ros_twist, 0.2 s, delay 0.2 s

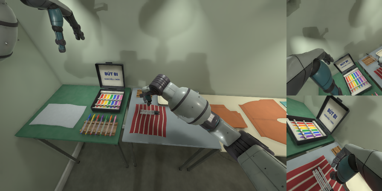R 695 13 74, -5 -5 -100, 90 42 -7, 15, tips 21 40 153, 30 75 155, 6 75 155. L 657 344 482, 0 0 -100, -100 0 0, 119, tips 21 14 152, 30 -130 154, 6 -130 154. Base. Camera 198 6 642, 70 5 -71, 7 -100 0

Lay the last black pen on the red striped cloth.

right_twist: {linear: {x: 0.062, y: -0.002, z: 0.004}, angular: {x: -0.03, y: 0.07, z: 0.59}}
right_gripper: {position: 0.015}
right_thumb: {thumb_x: 0.000, thumb_y: 0.000, thumb_z: 0.000}
right_index: {index_x: 0.000, index_y: 0.000, index_z: 0.000}
right_middle: {middle_x: 0.000, middle_y: 0.000, middle_z: 0.000}
left_twist: {linear: {x: 0.000, y: 0.000, z: 0.000}, angular: {x: 0.00, y: 0.00, z: 0.00}}
left_gripper: {position: 0.119}
left_thumb: {thumb_x: 0.000, thumb_y: 0.000, thumb_z: 0.000}
left_index: {index_x: 0.000, index_y: 0.000, index_z: 0.000}
left_middle: {middle_x: 0.000, middle_y: 0.000, middle_z: 0.000}
cmd_vel: {linear: {x: 0.000, y: 0.000}, angular: {z: 0.00}}
